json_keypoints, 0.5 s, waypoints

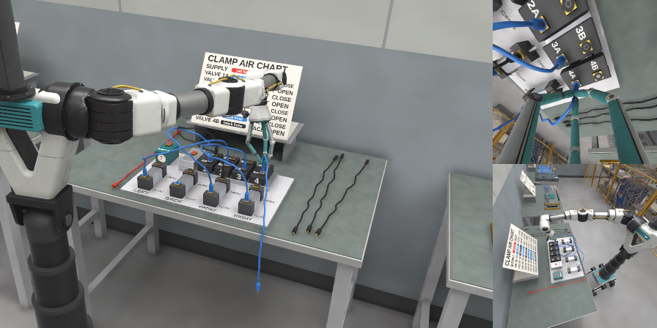R 619 -495 956, -29 -18 -94, 41 -91 5, 3, tips 0 -7 201, 6 3 199, -8 5 201. Base. Camera -934 -678 1803, 86 14 -48, 18 -98 5
{"arm": {"points": [653.3, -473.6, 1069.4, 614.4, -484.7, 955.8, 623.7, -505.4, 956.9], "thumb": [0.0, -7.1, 200.6], "index": [5.9, 2.8, 198.8], "middle": [-8.1, 5.3, 200.8]}, "base": [0.0, 0.0, 0.000]}

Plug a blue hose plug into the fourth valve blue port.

{"arm": {"points": [632.4, -485.2, 1072.8, 612.9, -485.9, 954.0, 621.0, -504.1, 954.4], "thumb": [0.0, 3.4, 196.4], "index": [-2.3, -1.9, 196.0], "middle": [4.1, -2.7, 195.9]}, "base": [0.0, 0.1, 0.000]}
